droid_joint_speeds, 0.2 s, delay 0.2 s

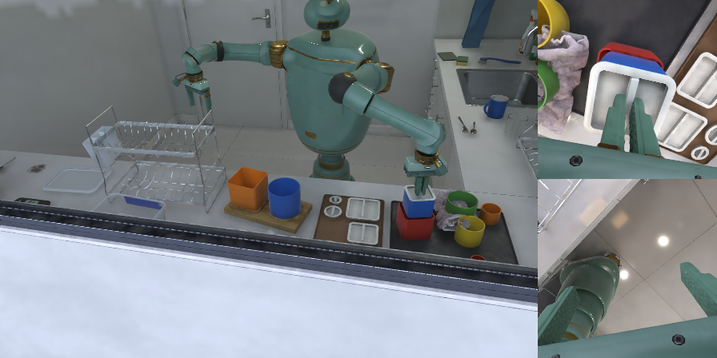R joints 90 72 -73 108 138 -128 82, 419 -386 261, 0 0 -100, 0 -100 0, 110. L joints 111 6 106 108 -78 -81 -42, 286 567 179, 0 0 -100, 69 -72 0, 7. Torso joints 379. Base. Camera 1330 998 994, -55 -60 -57, -70 71 -7

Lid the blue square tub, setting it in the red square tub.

[0.00, 0.00, 0.00, 0.00, 0.00, 0.00, 0.00, 0.00, 0.00, 0.00, 0.00, 0.00, 0.00, 0.00, 0.00, 1.00, 0.000, 0.000, 0.000, 0.00]
